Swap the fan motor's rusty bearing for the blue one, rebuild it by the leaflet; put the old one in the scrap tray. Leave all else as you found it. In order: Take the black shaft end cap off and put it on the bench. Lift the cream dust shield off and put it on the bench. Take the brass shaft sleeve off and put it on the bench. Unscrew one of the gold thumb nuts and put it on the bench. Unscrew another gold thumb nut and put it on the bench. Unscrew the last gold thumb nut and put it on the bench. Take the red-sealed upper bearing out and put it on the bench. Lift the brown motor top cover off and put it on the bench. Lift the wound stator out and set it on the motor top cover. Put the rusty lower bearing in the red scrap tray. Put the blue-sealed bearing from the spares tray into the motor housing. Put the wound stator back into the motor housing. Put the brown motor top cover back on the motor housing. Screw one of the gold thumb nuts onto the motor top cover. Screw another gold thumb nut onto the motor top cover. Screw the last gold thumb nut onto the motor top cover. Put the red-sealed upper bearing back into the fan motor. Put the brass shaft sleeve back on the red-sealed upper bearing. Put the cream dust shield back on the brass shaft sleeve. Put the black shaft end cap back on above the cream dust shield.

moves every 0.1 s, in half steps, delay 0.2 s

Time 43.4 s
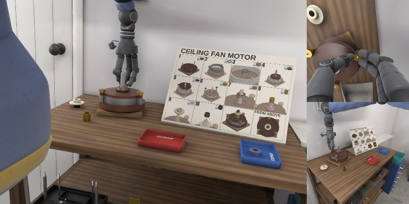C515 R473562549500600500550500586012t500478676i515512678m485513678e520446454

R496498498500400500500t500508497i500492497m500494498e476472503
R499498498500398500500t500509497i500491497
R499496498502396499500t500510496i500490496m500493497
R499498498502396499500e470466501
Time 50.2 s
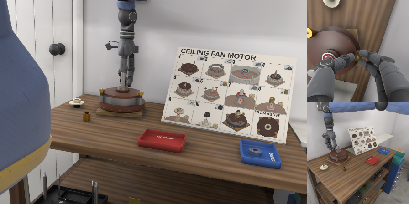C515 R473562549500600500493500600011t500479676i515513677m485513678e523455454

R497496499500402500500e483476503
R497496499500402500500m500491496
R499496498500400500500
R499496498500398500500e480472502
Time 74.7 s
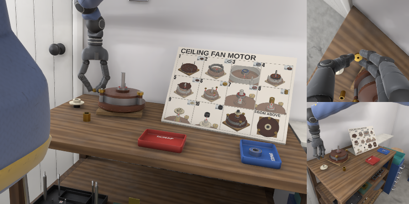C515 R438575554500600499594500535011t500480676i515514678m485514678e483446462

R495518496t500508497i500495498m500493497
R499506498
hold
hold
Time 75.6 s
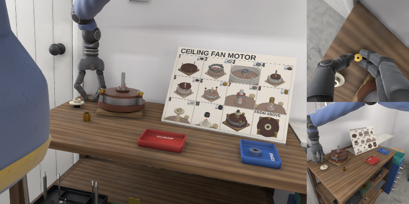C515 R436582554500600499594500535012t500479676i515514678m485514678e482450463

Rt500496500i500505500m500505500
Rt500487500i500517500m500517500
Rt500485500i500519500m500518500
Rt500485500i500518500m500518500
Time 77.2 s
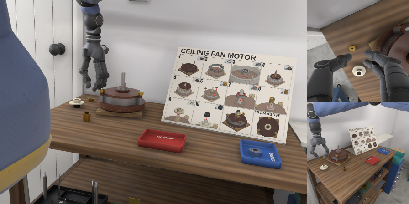C515 R440566548500600500566500425032t500473676i515527677m485527678e500450460

R512470470497592499500
R511472468497592499500
R511476468500590500500
R516478467500590500500e533510492
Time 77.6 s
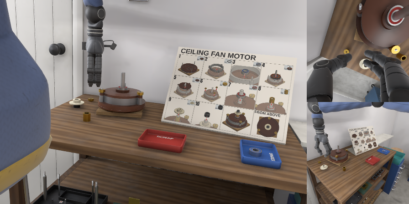C515 R443560541500600500501500400034t500471676i515528678m485527678e510453458

R514480466497588499500
R513484467498586501500
R515488466498586501500e530512492
R514490466497584499500e529504490
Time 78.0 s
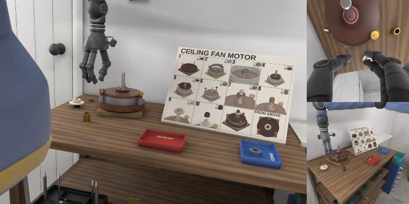C515 R447556534500600501438501422034t500471676i515528678m485527678e520455455

R513490467499582498500e524496490
R513492467500580500500e523480488
R511492468500580500500e522474487
R510492471498580501500e516470488
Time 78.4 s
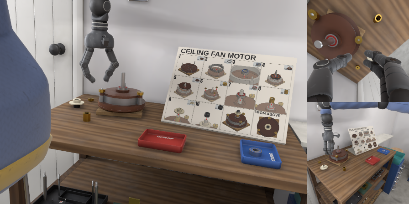C515 R450555528500600501406500467034t500471676i515528678m485527678e525454453

R510494473498582501500e515488491
R508492479500584500500e515490491
R508494481498582501500e512492493
R504494484498584501500e511506496
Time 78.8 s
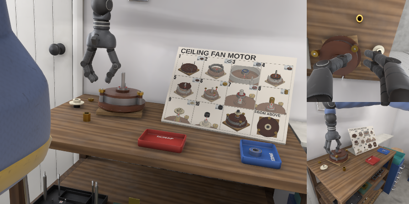C515 R453554521500600501404500528034t500471676i515528678m485527678e530449450

R503498486500584500500e508506498
R501498490500584500500e505494497
R500494493500588500500e502498499
R500496493500590500500
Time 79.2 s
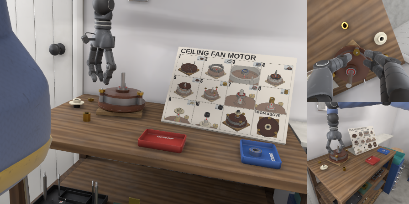C515 R454553518500600501447500585034t500471676i515528678m485527678e534446448

R500498496500562500500
R499498498500524500500
hold
hold
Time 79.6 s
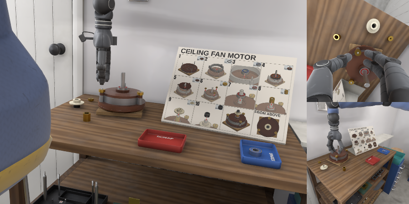C515 R455553518500600500490500599034t500471676i515528678m485527678e535449448

hold
R497498499
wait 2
R496506498500516500500e492492502
R496516498500530500500e488482503
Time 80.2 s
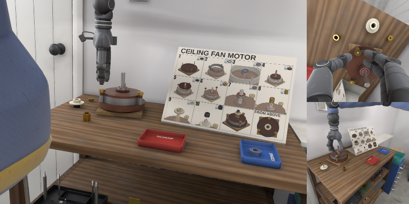C515 R455553518500600500490500599034t500471676i515528678m485527678e535449448

R496520498500534500500e488484503
R498522497500532500500e492490502
R499520498500530500500e491484501
R499516498500524500500e489484502
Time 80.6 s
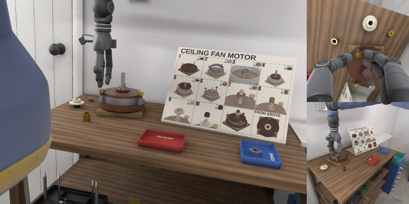C515 R454557518501600500508500600034t500471676i515528678m485527678e533445448

R496512498500514500500e492494502
R497510499
hold
hold
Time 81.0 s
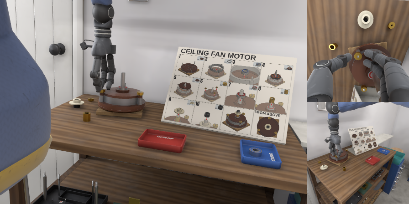C515 R454561517501600499526501597034t500471676i515528678m485527678e531442449

Rt500503500i500497500m500497500
R496498498t500504500i500496500m500496500
Ri500496500m500496500
Rt500504500i500496500m500496500
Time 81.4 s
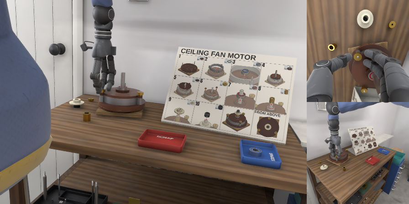C515 R455562518500600499525500597031t500473676i515526678m485526678e531442449

Rt500504500i500496500m500496500
Ri500496500m500496500
Rt500504500i500496500m500496500
Rt500499500i500496500m500496500
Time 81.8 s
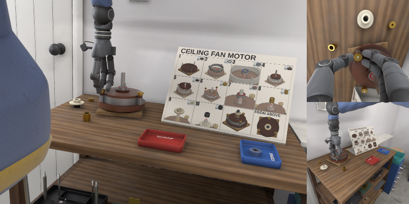C515 R454562517500600499525500597023t500477676i515522678m485522678e531442449

Ri500496500m500496500
Ri500496500m500496500
Ri500496500m500496500
Ri500496500m500495500
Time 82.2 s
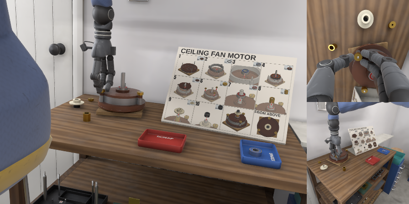C515 R454562517500600499525500597017t500478676i515518678m485517678e531442449

Ri500499500m500501500
Rt500503499i500499499m500498499
Rt500506498i500496498m500496498
Rt500507498i500495498m500494498
Ri500495498
Rt500506498i500494498m500494498
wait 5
R497498499500458500500
R497498499500416500500e488478500
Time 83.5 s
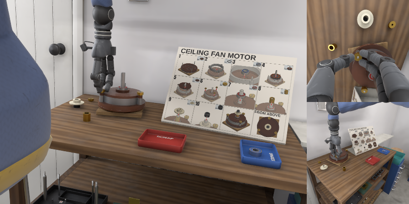C515 R455562518500600499525500597012t500479676i515514677m485514678e531442449

R497496499500402500500t500507498i500494498
R497498499500402500500t500508498i500494498m500494498e487472498
R497498499500402500500t500510496i500493497m500493497e483466499
R497498499500402500500
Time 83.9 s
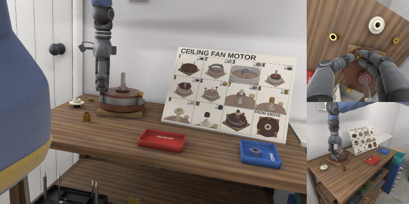C515 R455562518501600500476501597012t500479676i515513677m485513678e529438448

R497498499500402500500m500493497e480468498
R497498499501402502500t500510497i500493498
R497498499500400500500e477466497
R497498499500400500500
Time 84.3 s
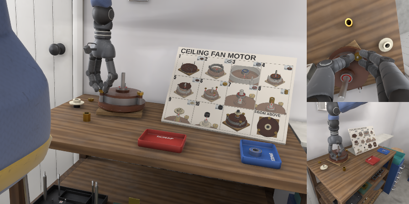C515 R455562518501600500416501554011t500479675i515513677m485512677e525430448

R497498499500398500500e471466499
R497500499500398500500
R497500499500398500500e466466497
R497500499500398500500
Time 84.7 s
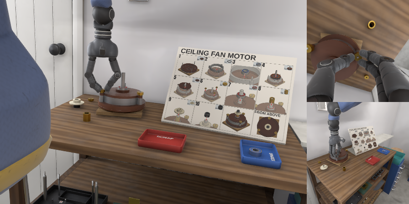C515 R455562518500600500404500471010t500480676i515513677m485512677e518419447

R497500499500398500500e464470498
R497500499500396500500
R497500499501398502500e460468496
R497500499501398502500
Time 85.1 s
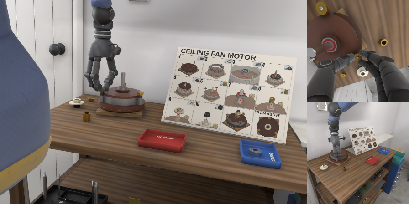C515 R455562518500600500445500417010t500480676i515513678m485512677e511412446

R496500498500394500500
R496500498500394500500e450472497
R496500498500398500500
R496500498500404500500e467488499
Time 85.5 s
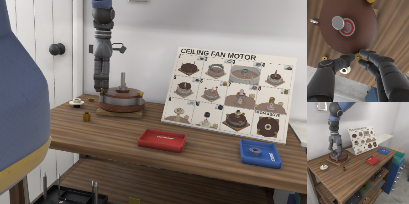C515 R455562518500600500521500402010t500480676i515513678m485512677e502404444

R496500498500406500500i500492497m500495499e488500503
R499500498500406500500e500506504
R499500498500404500500e503508505
R497500499500406500500e502508503
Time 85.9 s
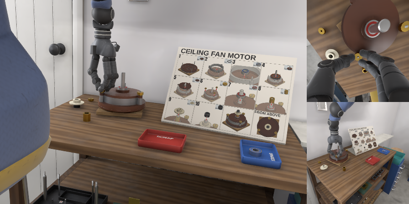C515 R454562518500600499587499451010t500481676i515513678m485512677e494399443

R497500499500408500500t500508497e502508503
R497500499500406500500t500504499i500497499m500498499e503510505
R497502499500406500500t500499500i500501500m500501500e503510505
R497502499500438500500t500498500i500502500m500502500e510514506
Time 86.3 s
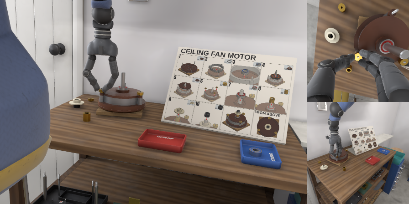C515 R454562518500600500599500513010t500481676i515513678m485512677e494399443

R497500499500518500500t500497500i500503500m500503500
R498500501500582500500t500496500i500504500m500504500
R497500499500604500500t500494500i500509500m500510500e565554515
R496500498500606500500m500511500
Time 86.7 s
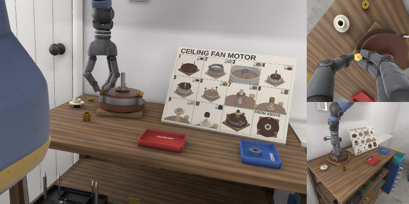C515 R454562518500600500593500537015t500478676i515516678m485515677e500403444

R497498499502604499500t500499500
R496496498502602499500m500503501
R496496498500602500500e536544509
R499498498500602500500
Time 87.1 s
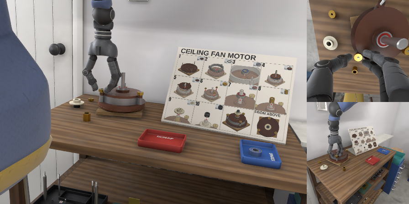C515 R454562518500600500595500468029t500473676i515524678m485525677e510411445

R499500498499602498500m500499500
R499500498499602498500t500500501e525548511
R497498499500602500500
R496498498500600500500e521544508
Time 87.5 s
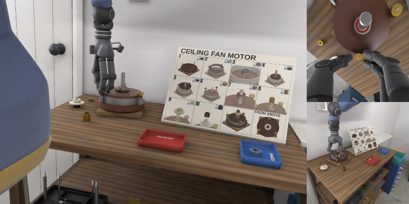C515 R455562518500600500536500407028t500474676i515525678m485525678e520422447

R499500498499598498500
R497498499499596498500e514540508
R497498499500596500500
R497498499502598499500e516538504
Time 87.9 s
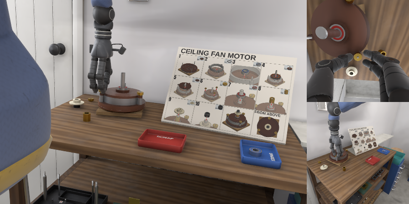C515 R455562518500600500461500408028t500474677i515525678m485525678e526430448

R496500498500598500500
R496498498500598500500
R499498498499598498500e509540507
R499498498499596498500
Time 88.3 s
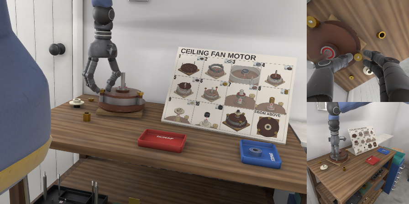C515 R455562518499600500409500460028t500474677i515525678m485525678e530439448

R496498498500596500500e509536504
R497498499500598500500
R497498499500596500500e505532504
R497498499500598500500t500502500m500499500
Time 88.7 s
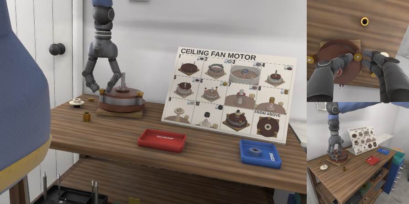C515 R455562518500600500403500524028t500474677i515525678m485525678e532444448

R496498498500598500500t500506500i500496500m500495500
R499498498499598498500e500530504
R497498499499596498500t500503500i500496500m500495500
R495498499502594499500t500500499i500495500m500495500
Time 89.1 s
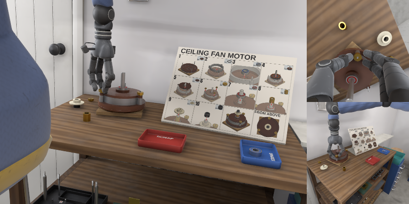C515 R455562518500600500453500588023t500477677i515523678m485523678e534452449

R497498499502590499500m500495500e507530500
R497498499500558500500i500495500m500495500
Ri500495500m500495500
Ri500495500m500495500
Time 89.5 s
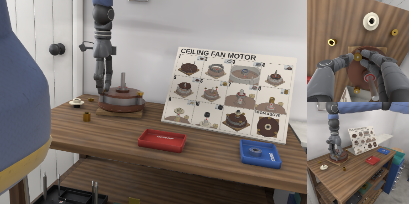C515 R455562518500600500514500599019t500477677i515518678m485517678e535457449

R496498498500500500500i500495500m500500499
Rt500501500i500499500m500498499
R498498497500496500500t500505499i500497499m500495498
R499498498500464500500t500509497i500494497m500491497
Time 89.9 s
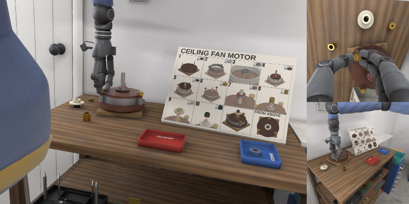C515 R454562518500600500523500597016t500476677i515514678m485515679e535457449

R497496499500426500500e496482500
R496496498500408500500
R498496497500404500500t500509496i500494497m500492497e493474500
R499496498500404500500t500511496i500493497m500490497
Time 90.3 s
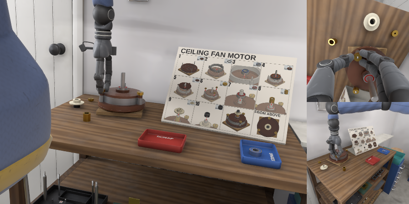C515 R454562518500600500486500599013t500478676i515513678m485514678e534454449

R497496499500402500500e493474500
R497498499500402500500
R497496499500404500500e490472499
R497496499500404500500
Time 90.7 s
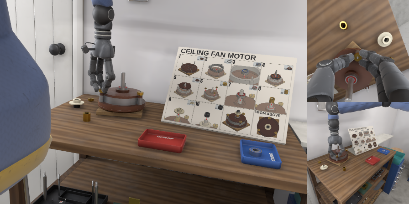C515 R455562518500600500428500570013t500478676i515513677m485514678e533449449

R499498498500402500500
R497498499500402500500e487468498
R497498499500402500500
R497496499500402500500
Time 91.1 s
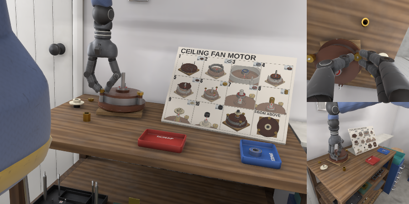C515 R455562518500600500400500493012t500478676i515513677m485513678e530440448

R497498499500402500500e483468499
R497498499501402502500
R497496499501402502500
R497496499500404500500e478468499
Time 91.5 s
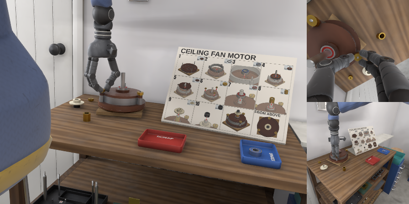C515 R455562518500600500432500427012t500478676i515513677m485513678e527432448

R497498499500402500500
R496498500502402499500e474468499
R497498499500400500500
R497498499500398500500e468464498
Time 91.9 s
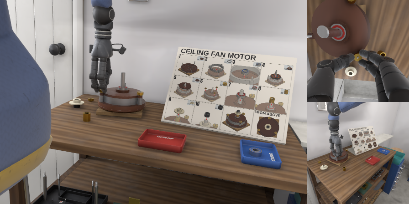C515 R455562518500600500500500400012t500479676i515513677m485513678e522424447

R497498499500398500500
R496498498500398500500
R496498498501400502500e467466496
R497498499501400502500
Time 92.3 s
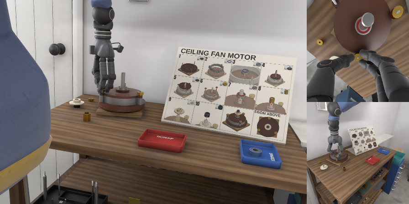C515 R455562518500600499571499430012t500479676i515514677m485513678e514415446

R497496499500398500500
R496498498500396500500t500509497i500492497
R496498498500396500500t500504499i500496499m500496499
R497498499500396500500t500499500i500501500m500501500e450470495
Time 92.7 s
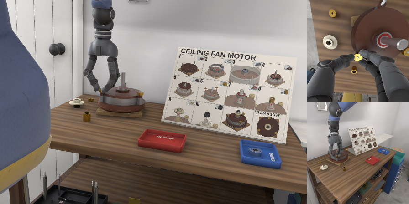C515 R454562518500600499600500490012t500479676i515514677m485513678e508409445

Rt500498500i500502500m500502500
R496498498500526500500t500497500i500503500m500503500
R499500498501584502500t500496500i500504500m500503500e557544510
R502500499500602500500t500495500i500508500m500509499
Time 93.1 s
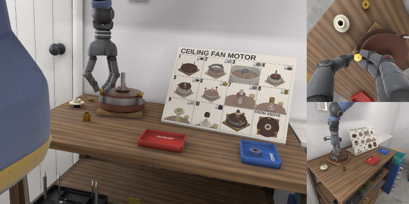C515 R454562518501600500585500553015t500478676i515515678m485515679e499402444

R499498498500604500500t500498500i500508500m500510499
R495496499500602500500t500501500m500507499
R496496498499600498500t500501500m500502500
R497498499499604498500
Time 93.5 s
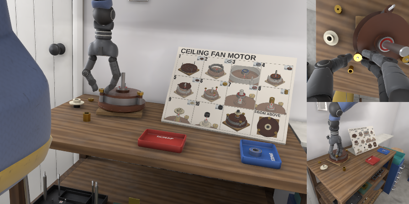C515 R454562518499600500597501476028t500473676i515523678m485524678e513413445

R498498501502604499500e528544509
R499500498502602499500
R496498498499600498500
R496498498499600498500
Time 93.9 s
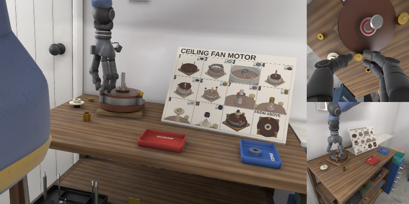C515 R455562518500600500551501414028t500474676i515525678m485525678e521422446

R497498499500600500500e520542507
R497498499500598500500
R499498498500596500500
R499498498500598500500e513538506
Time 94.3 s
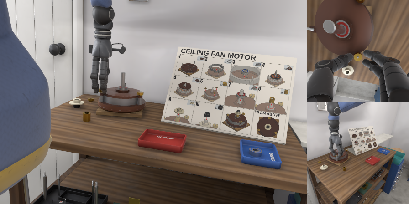C515 R455562518499600500477500403028t500474676i515525678m485525678e526431447

R497498499499598498500
R495498499499596498500
R496500498500596500500
R499498498500596500500e511534503
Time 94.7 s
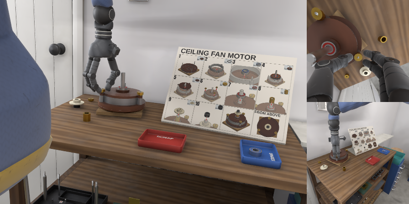C515 R455562518500600500422500437028t500474676i515525678m485525678e529436448

R499498498500598500500
R496496498500598500500
R498498497499598498500
R497498499499598498500e505532504
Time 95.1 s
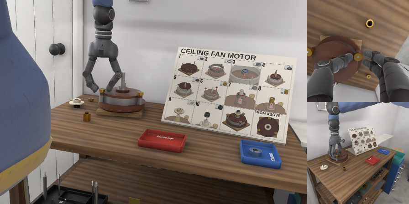C515 R455562518500600500400500507028t500474676i515525678m485525678e532444448

R497500499500596500500t500501500i500499500m500498500
R497498499502596499500t500504500i500496500m500495500
R498500497500594500500m500495500e504530502
R497496499500594500500t500504500i500496500m500495500
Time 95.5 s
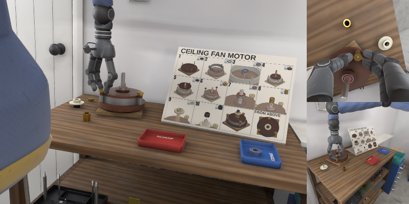C515 R455562518500600500439500579027t500475676i515524678m485524678e534453449

R497496499500594500500t500504500i500496500m500495500
R496498498500590500500t500499500i500496500m500495500e499524503
R497498499500558500500i500496500m500495500
R497498499499520498500i500496500m500495500
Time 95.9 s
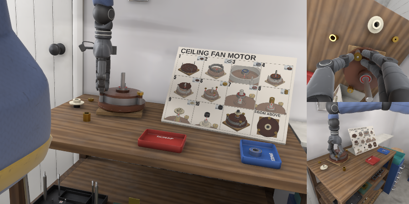C515 R455562518500600500497500600019t500477677i515520678m485519678e535457449

Ri500496500m500499500
R496498498502500499500i500495500
Ri500495500
Rt500501500i500499500m500498500
